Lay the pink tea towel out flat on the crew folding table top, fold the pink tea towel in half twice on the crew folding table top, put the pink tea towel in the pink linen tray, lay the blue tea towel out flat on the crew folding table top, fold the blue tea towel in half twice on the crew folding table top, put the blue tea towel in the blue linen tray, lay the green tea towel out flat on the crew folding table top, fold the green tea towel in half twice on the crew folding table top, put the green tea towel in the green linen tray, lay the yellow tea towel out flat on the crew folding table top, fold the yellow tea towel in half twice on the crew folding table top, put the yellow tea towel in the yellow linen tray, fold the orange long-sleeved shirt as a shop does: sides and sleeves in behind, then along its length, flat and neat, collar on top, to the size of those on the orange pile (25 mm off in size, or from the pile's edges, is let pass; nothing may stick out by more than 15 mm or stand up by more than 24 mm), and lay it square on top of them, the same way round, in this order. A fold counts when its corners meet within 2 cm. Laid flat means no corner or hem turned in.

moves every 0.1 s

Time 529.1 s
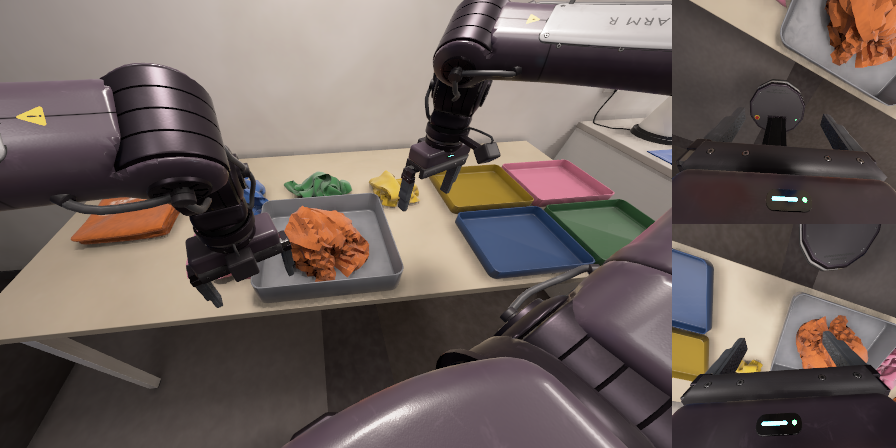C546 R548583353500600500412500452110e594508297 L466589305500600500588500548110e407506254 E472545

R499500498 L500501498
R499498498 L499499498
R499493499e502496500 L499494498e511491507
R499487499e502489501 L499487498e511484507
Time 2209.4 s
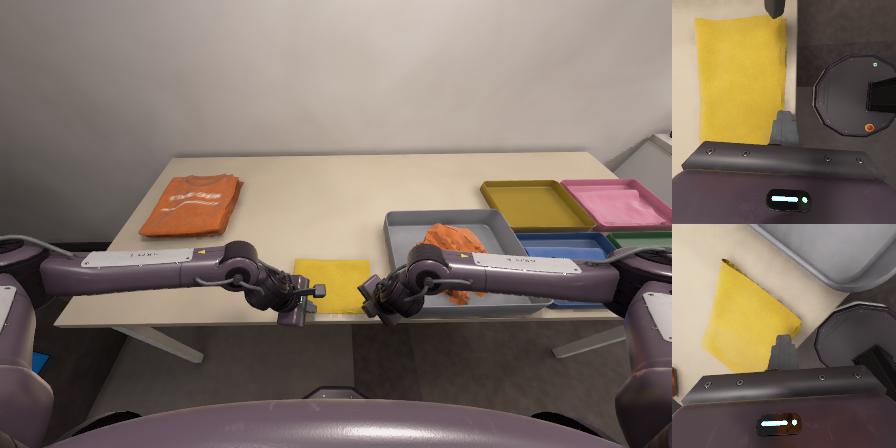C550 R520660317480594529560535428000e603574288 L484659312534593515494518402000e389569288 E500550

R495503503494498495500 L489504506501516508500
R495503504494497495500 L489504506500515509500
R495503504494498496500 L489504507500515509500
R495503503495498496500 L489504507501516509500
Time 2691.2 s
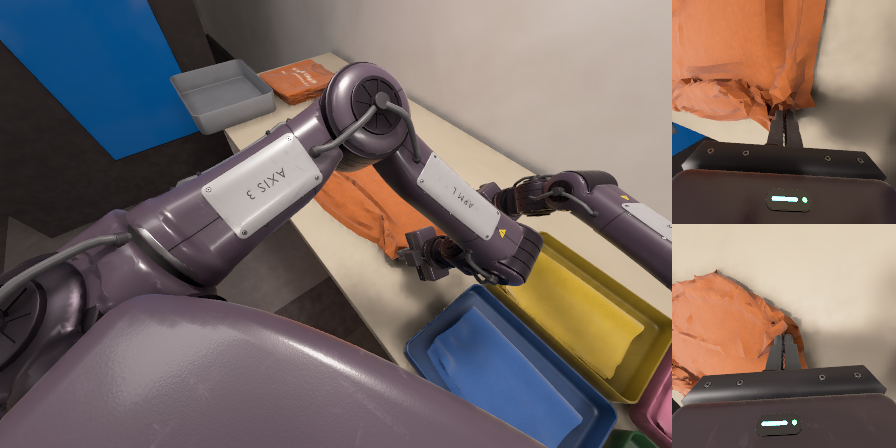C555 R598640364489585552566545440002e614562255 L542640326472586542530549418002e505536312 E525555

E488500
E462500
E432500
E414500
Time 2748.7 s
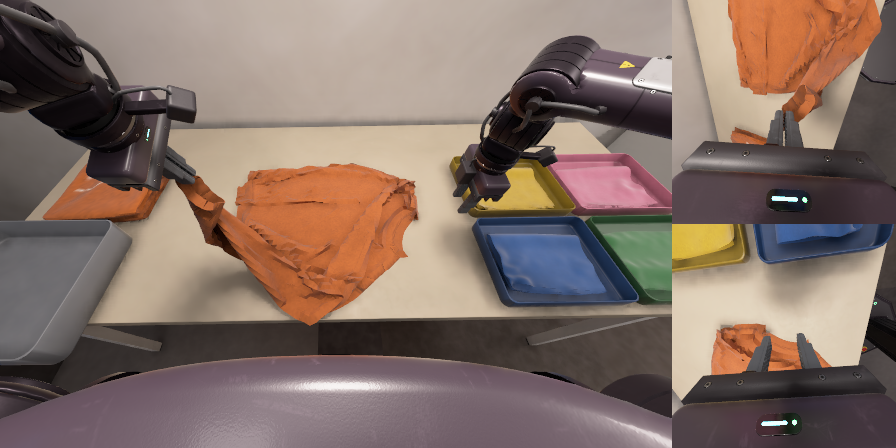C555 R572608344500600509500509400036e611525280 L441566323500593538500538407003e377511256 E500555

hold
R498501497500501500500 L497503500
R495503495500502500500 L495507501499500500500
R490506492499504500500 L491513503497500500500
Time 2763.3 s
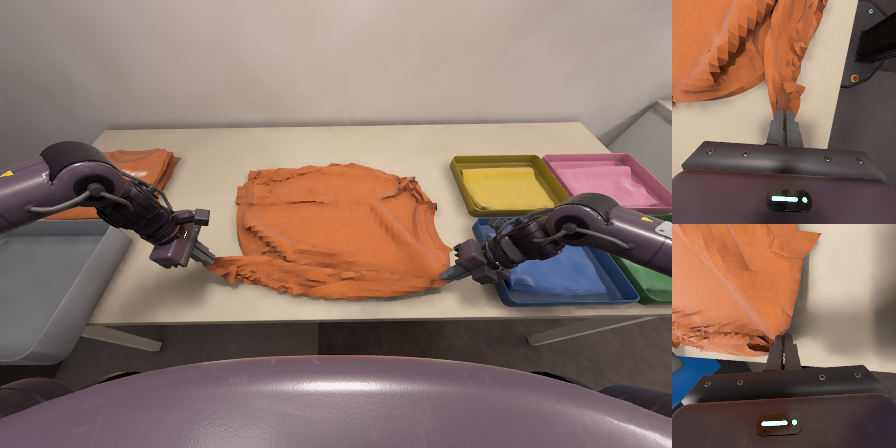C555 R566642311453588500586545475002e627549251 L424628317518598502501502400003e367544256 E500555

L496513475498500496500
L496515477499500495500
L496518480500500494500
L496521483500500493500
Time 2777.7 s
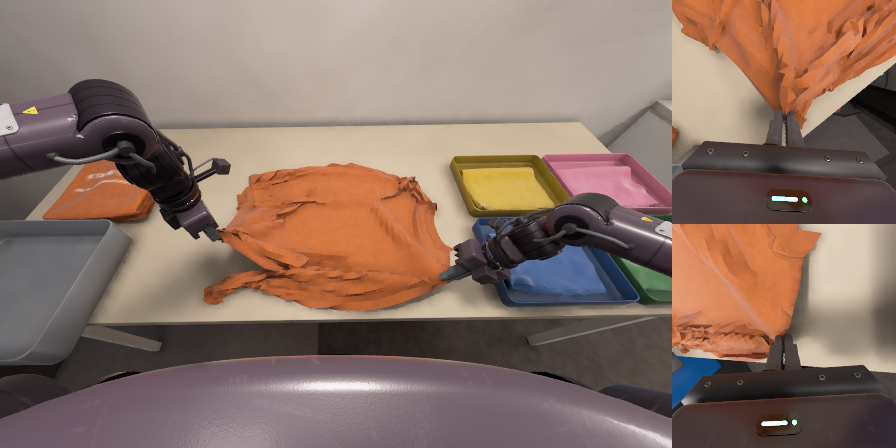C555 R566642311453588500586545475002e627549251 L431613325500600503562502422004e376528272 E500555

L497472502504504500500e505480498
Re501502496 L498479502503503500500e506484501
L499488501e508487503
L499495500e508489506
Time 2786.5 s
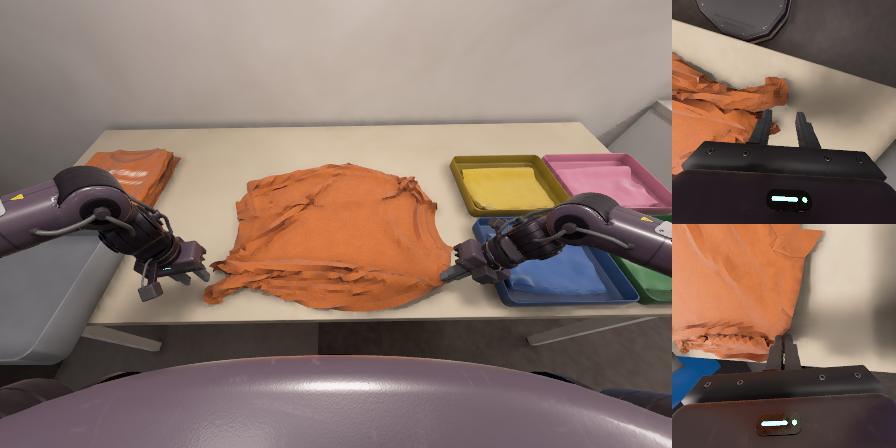C555 R566642311453588500586545475002e627550251 L416634307501600501401501484033e367545255 E500555

L499504496500516500500
L499503497500512500500
L499502498500507500500
L498502499500503500500
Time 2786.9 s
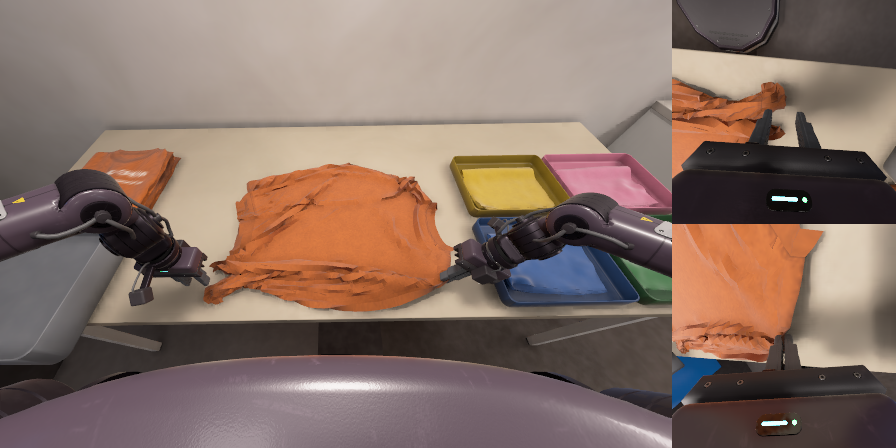C555 R566642311453588500586545475002e627550251 L416635306500600500400500499033e367546254 E500555

hold
L499501500
hold
L499501499500500500500
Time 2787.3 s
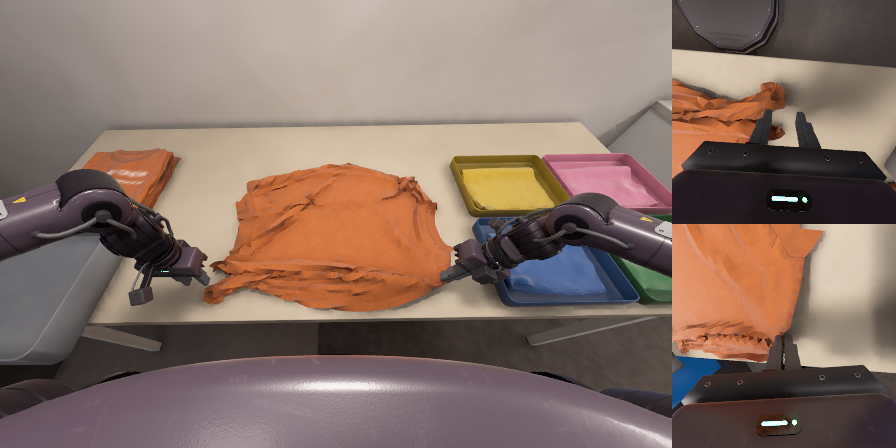C555 R566642311453588500586545475002e627550251 L416635307500600500400500500033e367546254 E500555

L499504499
L499507500500500500503
L499513500
L500519500
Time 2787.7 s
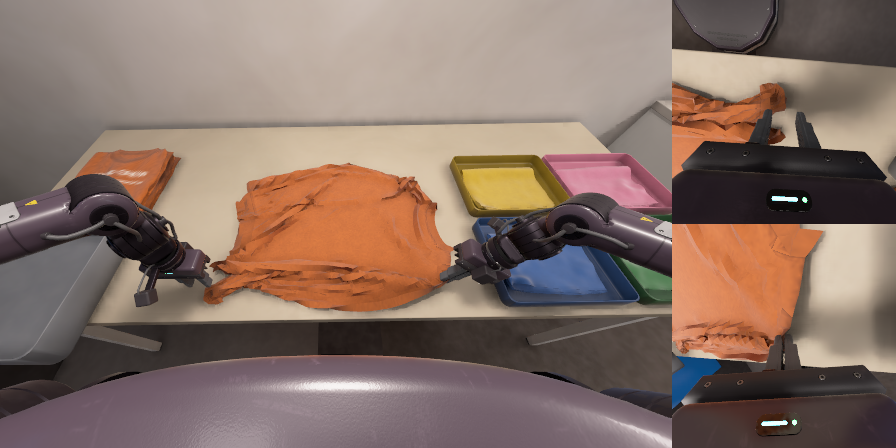C555 R566642311453588500586545475002e627550251 L416639307500600500400500500033e367546256 E500555

L500522500
L500522500500500500503
L499519501500500500495
L499515501e503503512
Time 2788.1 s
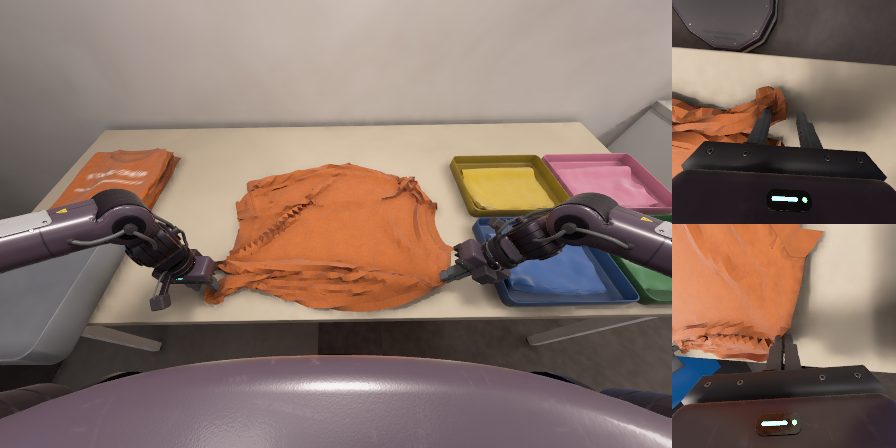C555 R566642311453588500586545475002e627550251 L417647307500600499400500500036e368547260 E500555

L499512500e502505508
L500509499501500499505e501504507
L499506500
L499505499500500500500
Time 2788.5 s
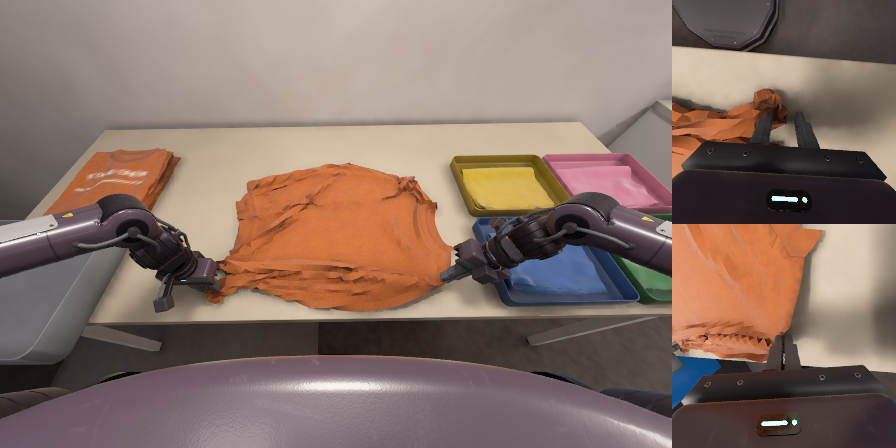C555 R566642311453588500586545475002e627550251 L417650308501600500400501500031e368548260 E500555

hold
L498505500
hold
hold
hold
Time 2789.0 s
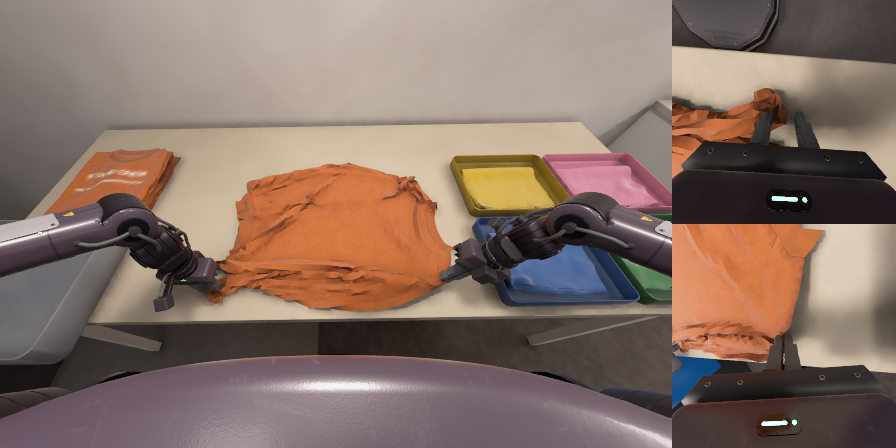C555 R566642312453588500586545475002e627550251 L417650308501600500400501500031e368548261 E500555

hold
L498505499
hold
L498506499
L498508499
hold
L498508499
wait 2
L498508499500499501495
hold
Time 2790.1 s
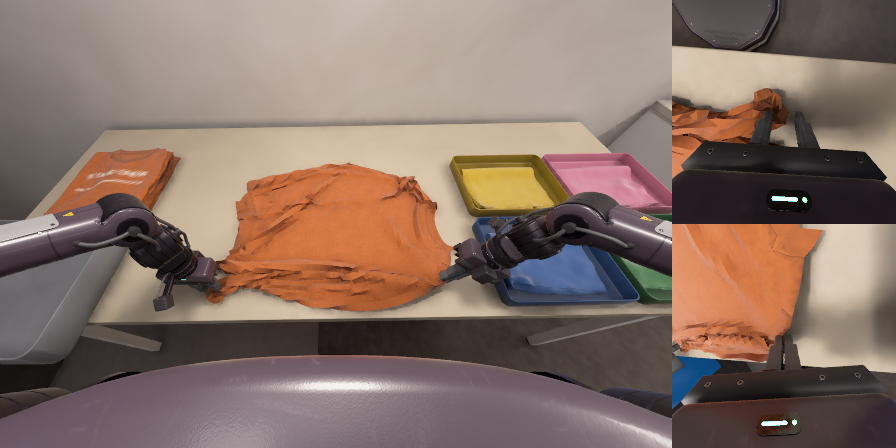C555 R566642312453588500586545475002e627550251 L417650308502600499400502500031e368548261 E500555

hold
L498508499501500502505
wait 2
L497508498500500501496
L498508498
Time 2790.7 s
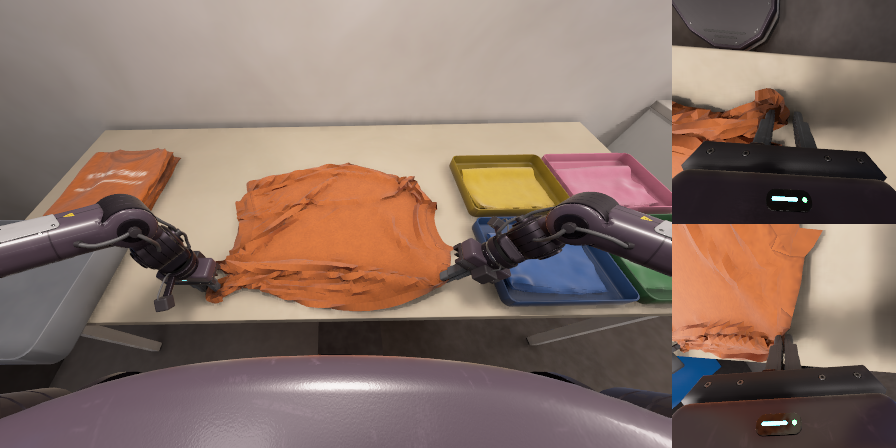C555 R566642312453588500586545475002e627550251 L417650308502600500400502500026e368549261 E500555

L499507498500499501492
L499507499
L498507499500500502494
hold
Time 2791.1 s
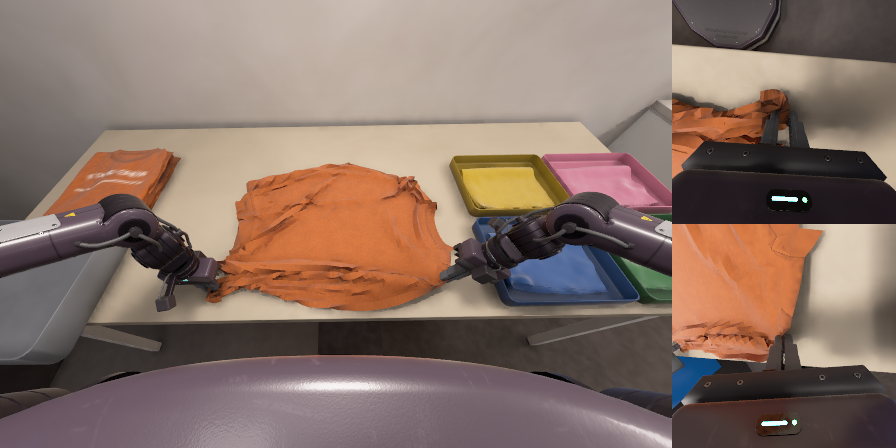C555 R566642312453588500586545475002e627550251 L418650308502600500400502500013e368548261 E500555

L498507498500500501497
hold
L498507498499500501497
L499507498
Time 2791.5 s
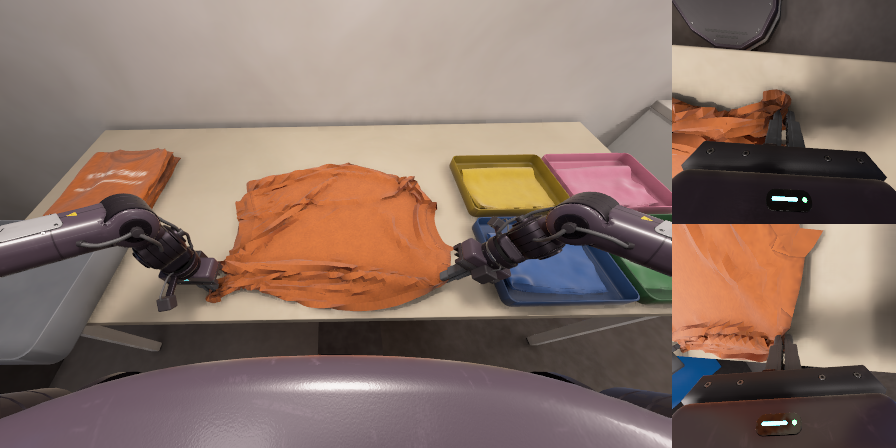C555 R566642312453588500586545475002e627550251 L418650308502600500400502500005e368548262 E500555

hold
L499508498
hold
L500507498
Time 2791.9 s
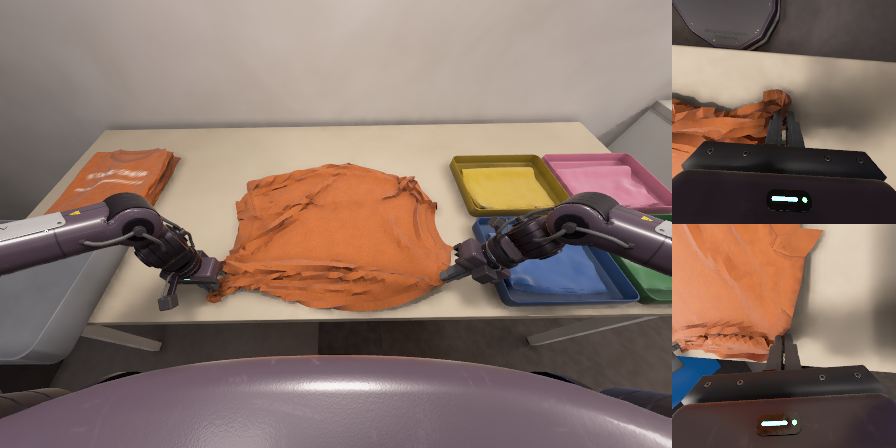C555 R566642312453588500586545475002e627550251 L419650308501600500400501500005e369548263 E500555

hold
hold
hold
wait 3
L500503498500499500500
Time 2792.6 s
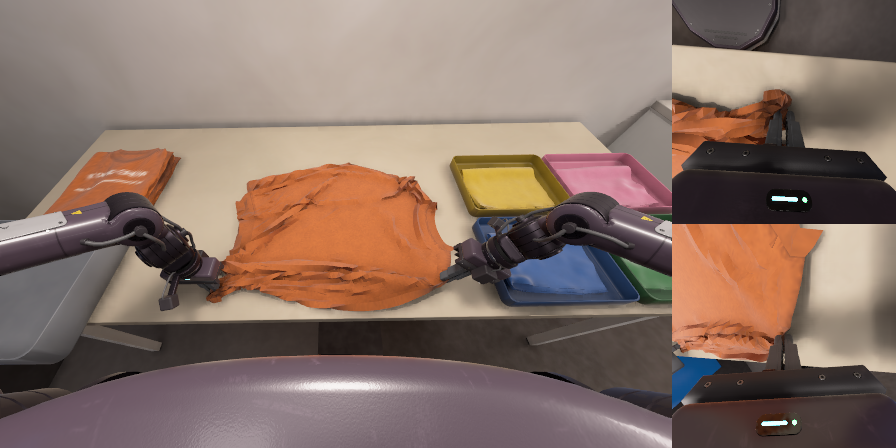C555 R566642312453588500586545475002e627550251 L419650308501600500400501500005e369548263 E500555

L500496498500498500500
L501484498500497501500
L502471497501496500500
L503465496501496500500
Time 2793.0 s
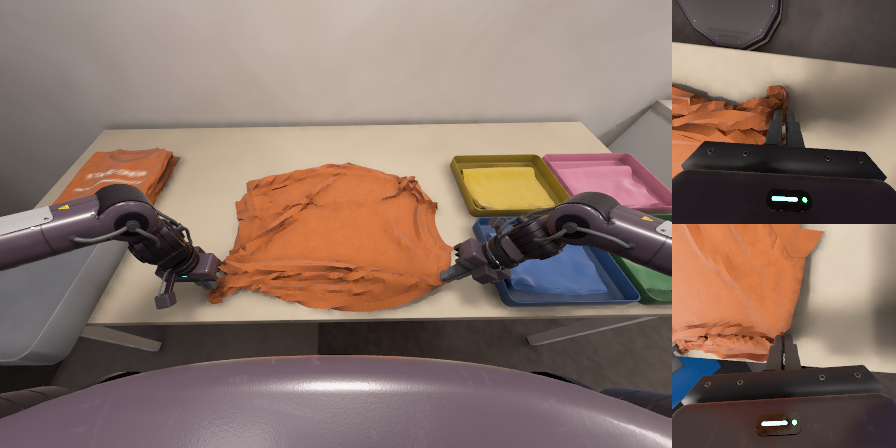C555 R566642311453588500586545475002e627550250 L420642307500600500400500496005e368547259 E500555

L504465496500495500500
L507466498499494500500
L510467498499494500500
L514467497500494500500e506479517
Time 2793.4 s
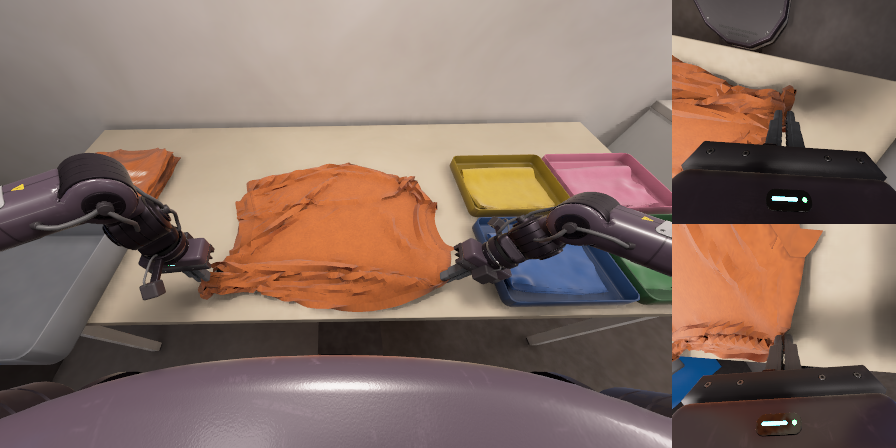C555 R566642311453588500586545475002e627550251 L424627306500600500401500488005e368545258 E500555

L516467495500493500500e508470518
L516467494500492500500e511466519
L516469494499492500495e512467518
L519472494499491500500e515465520
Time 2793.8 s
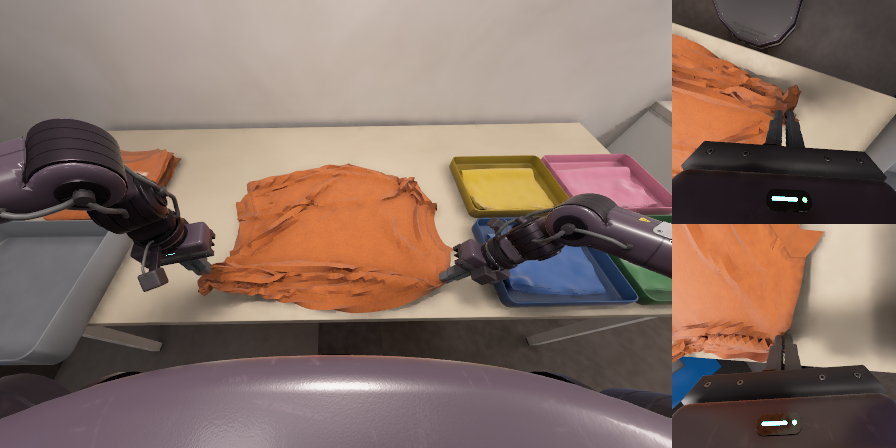C555 R566643311453588500586545475002e627550251 L431612304500600500403500476005e370535262 E500555

L522475494500490500500e518462521
L525477495500490500500e522458520
L524480495499490499500e524461519
L517486496499492499500
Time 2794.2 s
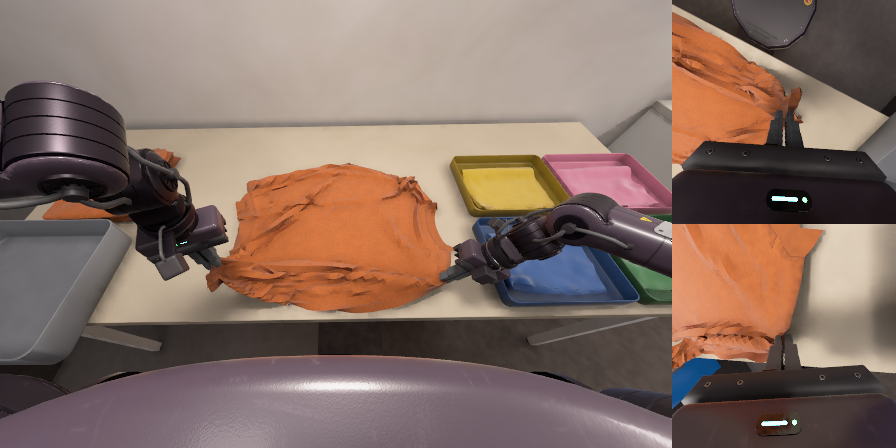C555 R566642311453588500586545475002e627550251 L442601302500600500408500462003e376521267 E500555

L510492498500495499500
L504498499
hold
hold
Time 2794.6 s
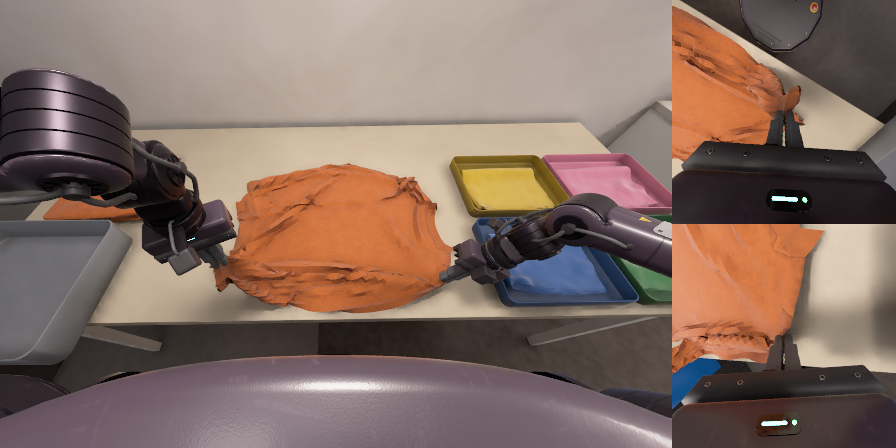C555 R566643311453588500586545475002e627550251 L446599302500600500409500458003e378519268 E500555

hold
hold
hold
L497500500
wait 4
L498500500
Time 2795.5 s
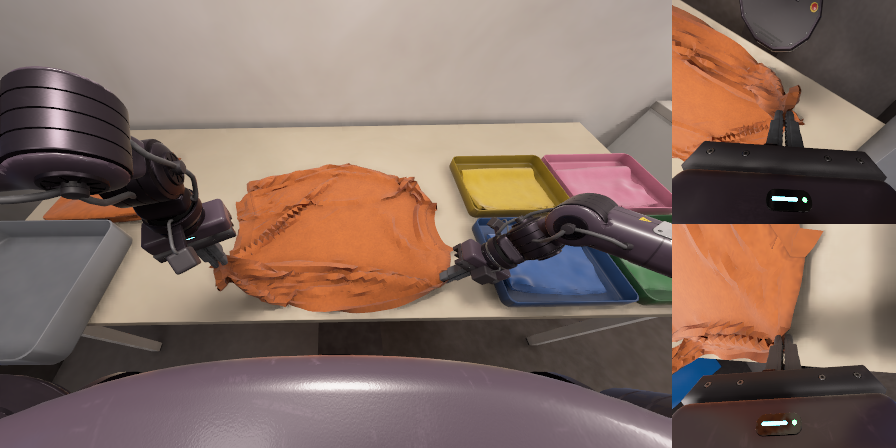C555 R566643311453588500586545475002e627550251 L446599302501600500409500458003e378519268 E500555

L498498500
R499501499e500494499 L498495499e509484508
Re500491501 L498493499e509481509
Re500490502 L498492499e509480509
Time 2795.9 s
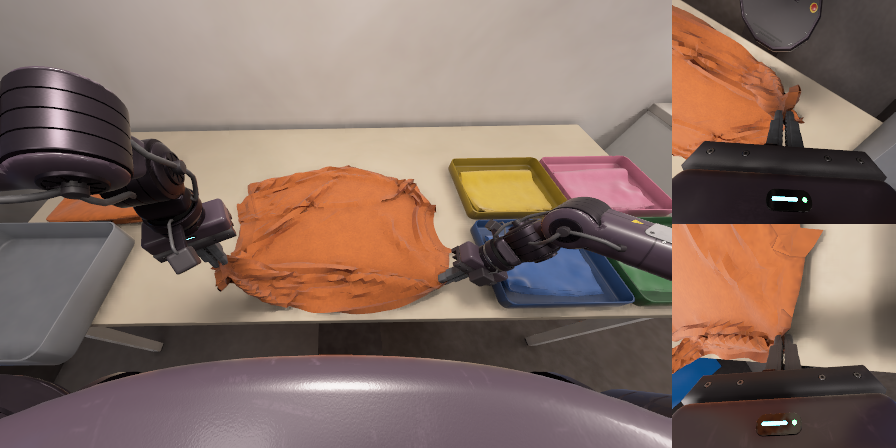C555 R566645311453588500586545475002e627550252 L446599302501600500409500458003e378519268 E500555

Re500489502 L497490499e509480508
Re499487503 L497487500e509478508
Re499486505 L498485500e509476509
Re499485506 L498484499e509474509
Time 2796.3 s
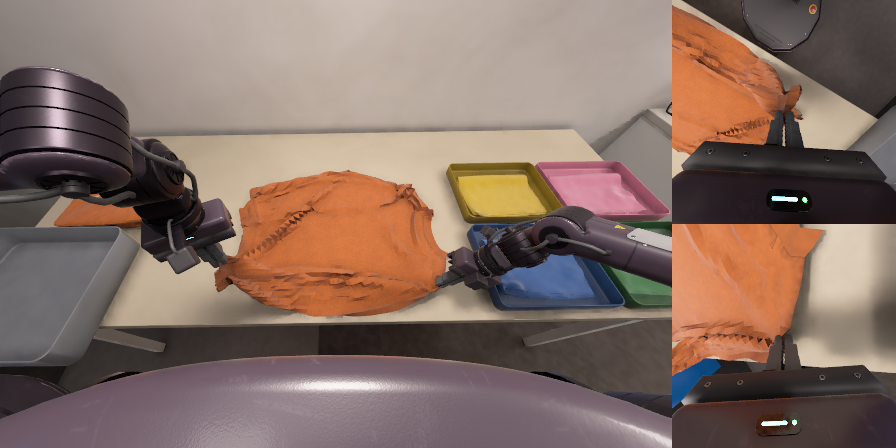C555 R566652311453588500586545475002e626551255 L445599302501600500409500458003e378520268 E500555

Re498484507 L498483499e509472509
R499501499e498483508 L498482499e509471508
Re498483508 L498480499e509471508
Re498484508 L498479499e509470509
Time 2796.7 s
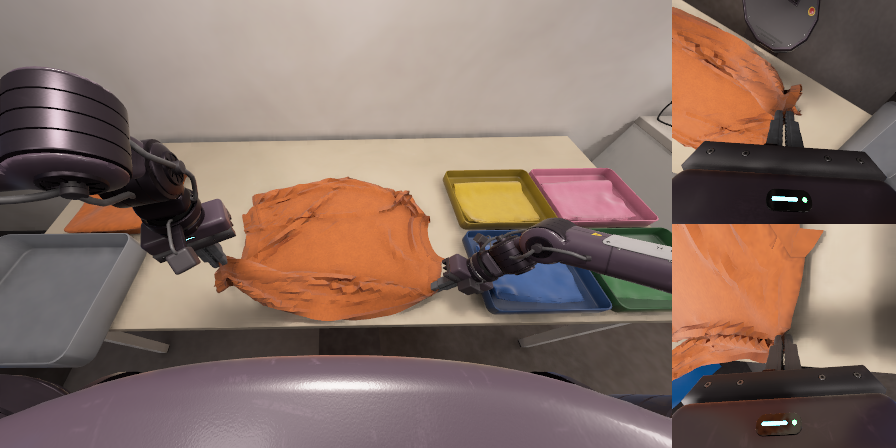C555 R566661311453588500586545475002e625553260 L445599302501600500409500458003e378520268 E500555

R499501499e497483509 L498479499e509469509
Re496483510 L497479500e509469509
Re496484510 L497479500e509469509
Re496485509 L498480499500499500500e510469509
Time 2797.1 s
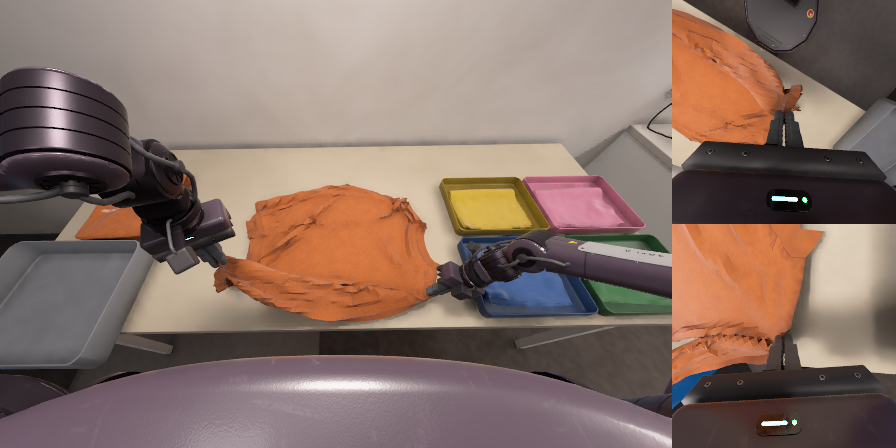C555 R565670311453588500586545475002e623554265 L445599302501600500409500458003e377519268 E500555

Re496486508 L498480499e510470509
Re496487508 L498481499e509471509
Re496488508 L498481499e509471509
R499500499e496489507 L497483499e509472509
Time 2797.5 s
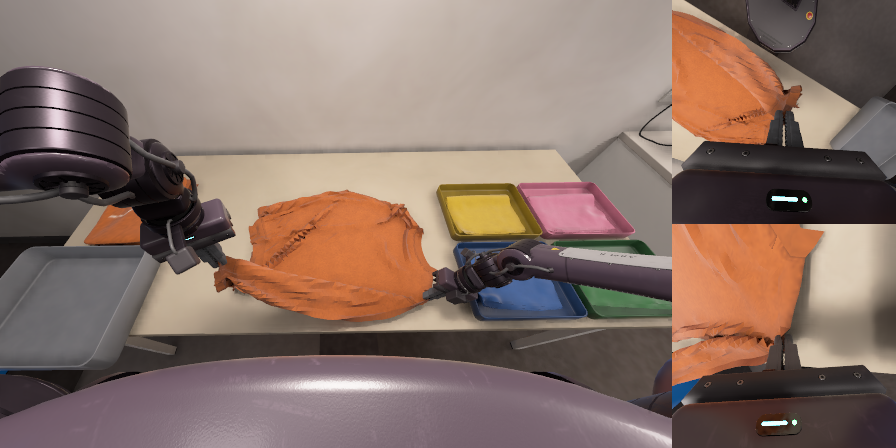C555 R565679311453588500586545475002e620559270 L445599302500600500410500457003e377520268 E500555

Re496491506 L497485500e509474509
Re497492504 L498486500e510476510
R499500498e498493503 L498488499e510478510
R499499499e498494502 L497490499e509480509
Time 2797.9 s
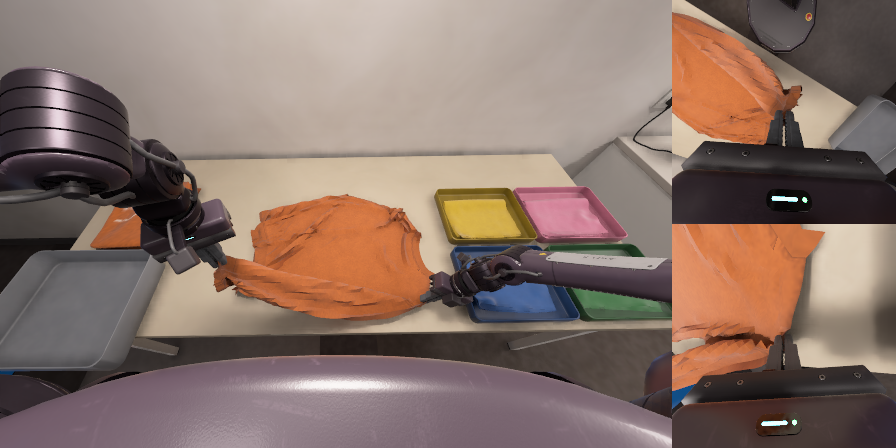C555 R565686311453588500586545475002e618562273 L445599302500600500410500457003e377519268 E500555

Re499495501 L497492499e509482509
L497494499e510484509
L498497499
hold
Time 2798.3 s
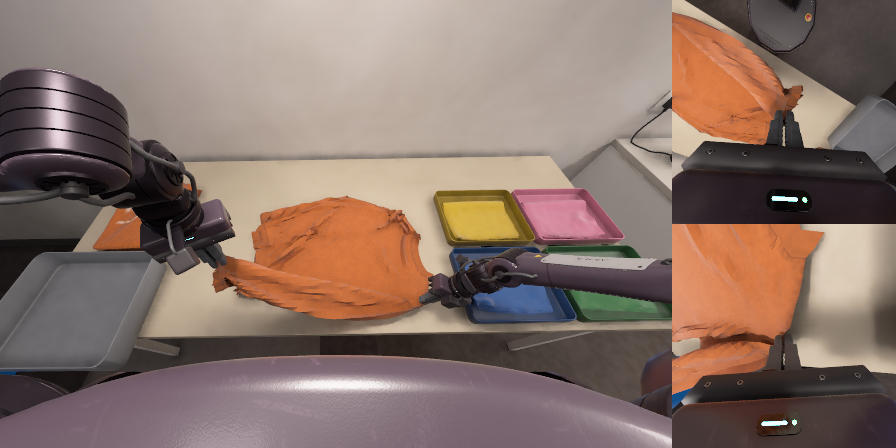C555 R565688311453588500586545475002e617563275 L445599302500600500410500457003e377519268 E500555

hold
hold
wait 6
R498500500 B499500500
R498500501 B498499500
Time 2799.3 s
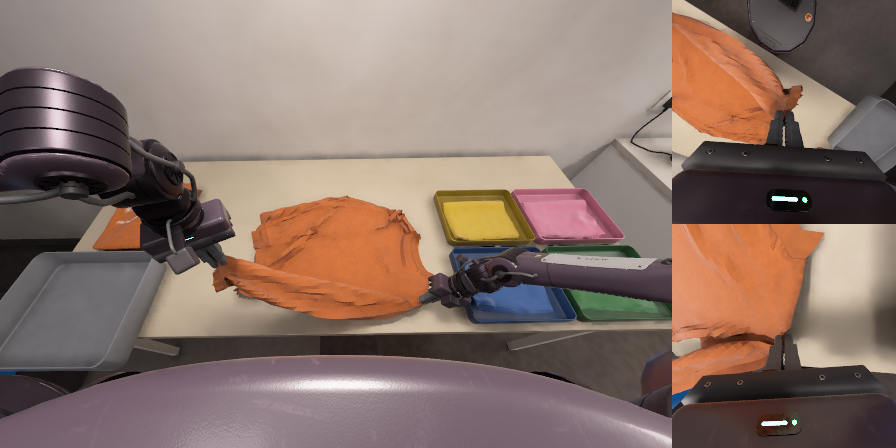C555 R565688311453588500586545475002e617562275 L445599302501600500410500457003e377519267 E500555

R498500502 B497498501
R498500503 B496498501
R498500504 B495498501
R497500505500501500500 B493498501
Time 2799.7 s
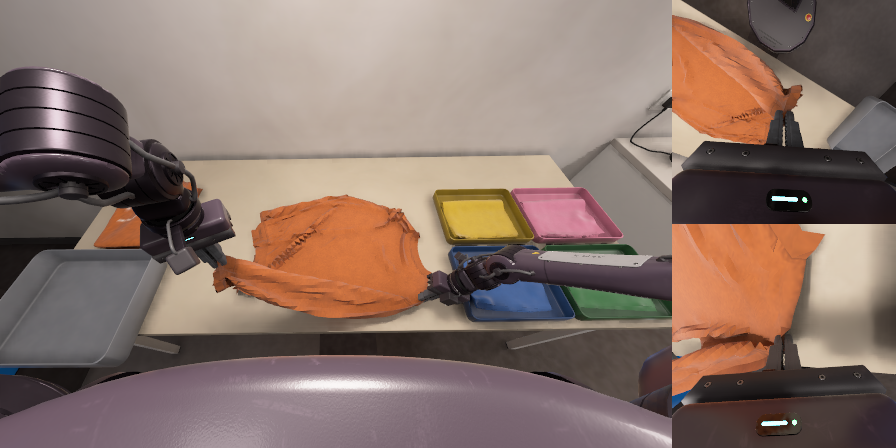C555 R565687313453588500586545475002e616563276 L445599302500600500410500457003e377519268 E500555

R496500506 B492497501
R496500506 B492496501
R496500507 B492496501
R496500509 B490496502
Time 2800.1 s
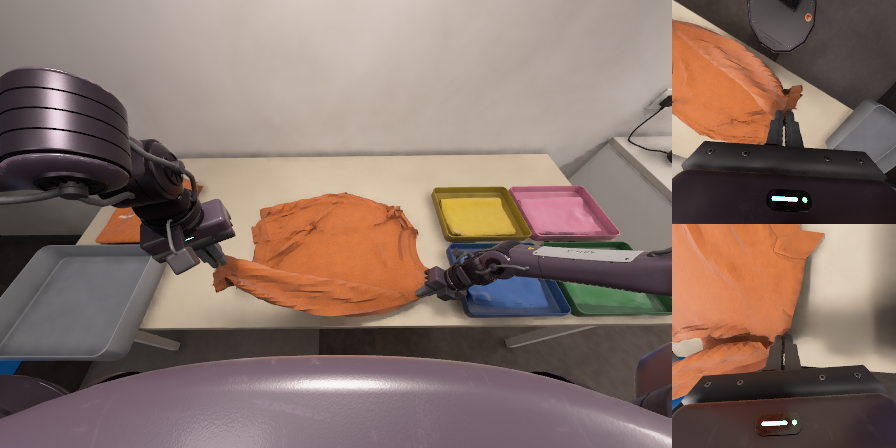C555 R564687316453588500585545474002e615563278 L445599302501600500410500457003e377519268 E500555

R495500510 B489495502
R494500509 B489495502
R495500509 B488495502
R495500511500501500500 B487495502
